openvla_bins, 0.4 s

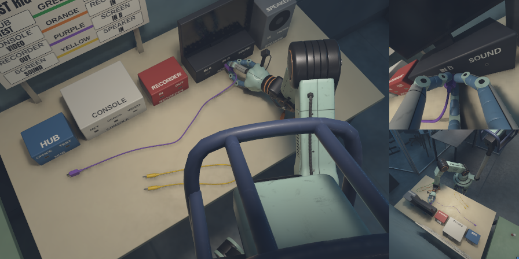R 130 -220 1285, -68 -47 56, 53 21 82, 9, tips 0 -13 146, 7 4 144, -14 10 146. Base. Camera 1113, -2 -43 -90

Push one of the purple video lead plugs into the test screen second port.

130 136 125 119 118 152 42 128 124 129 133 131 130 126 129 129 128 128 128
